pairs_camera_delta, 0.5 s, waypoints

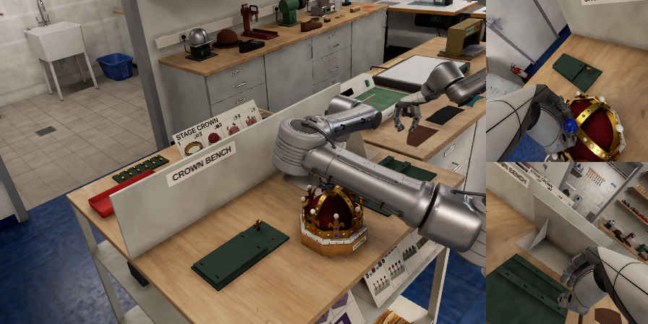R 574 -119 1462, 11 86 50, -66 -31 68, 20, tips 16 33 134, 26 69 136, 7 69 135, -11 44 71. L 274 57 1278, 40 71 57, 79 -59 17, 24, tips 15 -31 134, 26 -71 135, 7 -70 135, -11 -47 60. Base. Camera 1797, -11 -86 -50

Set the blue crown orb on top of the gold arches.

R: position x=+0 y=+0 z=+0 grip=-1 thumb thumb_x=+0 thumb_y=-1 thumb_z=+0 index index_x=+0 index_y=+0 index_z=+0 middle middle_x=+0 middle_y=+0 middle_z=+0 ring ring_x=+0 ring_y=+0 ring_z=+0 | L: position x=+1 y=+1 z=+3 rotation rx=+5.1 ry=+41.4 rz=+24.1 grip=-15 thumb thumb_x=-1 thumb_y=-21 thumb_z=-7 index index_x=-2 index_y=+13 index_z=-4 middle middle_x=-1 middle_y=+10 middle_z=-5 ring ring_x=+0 ring_y=+0 ring_z=+0 | base forward=+0 left=+0 turn_left=+0.0
